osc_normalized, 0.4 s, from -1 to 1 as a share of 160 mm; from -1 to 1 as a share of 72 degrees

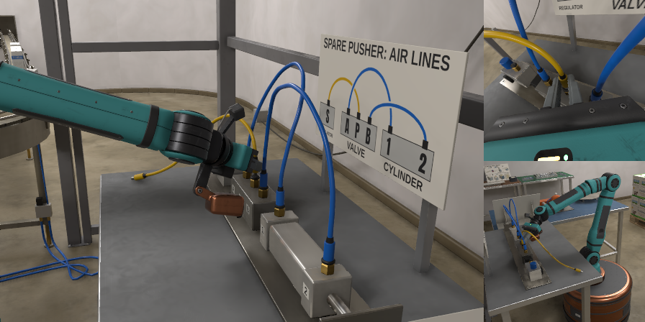R 537 238 124, 58 67 -46, 76 -66 0, 15. Camera 467 -728 452, 4 95 -31, 100 -5 1

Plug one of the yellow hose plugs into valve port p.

[0.000, 0.003, -0.058, -0.006, 0.007, 0.000, 1.00]
